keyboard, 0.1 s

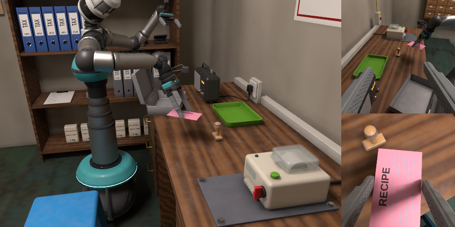R 48 455 1091, 43 88 -21, -39 -3 -92, 76. L 6 184 1720, 28 29 -92, -93 -13 -33, 80. Camera 588, -1 39 92, 100 2 0

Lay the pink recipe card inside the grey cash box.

R> a1 r4 w16 q4 x3
